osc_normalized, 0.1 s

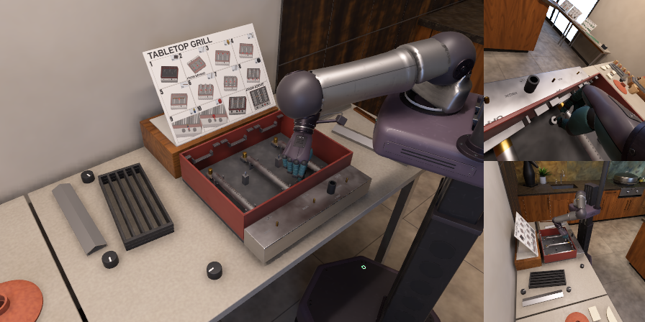R 320 97 81, -9 8 -99, -15 98 10, 0, tips 15 37 124, 16 60 125, 7 44 67, -10 42 60, -21 40 55. Base. Camera 57 907 833, 39 -67 -64, -86 -51 1

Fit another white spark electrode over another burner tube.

[0.000, 0.001, -0.008, 0.000, 0.000, 0.000, 1.00, 0.000, 0.000, 0.000, 0.000, 0.000, 0.000, 0.000, 0.000, 0.000, 0.000, 0.000, 0.000, 0.000, 0.000, 0.000, 0.000, 0.000, 0.000]
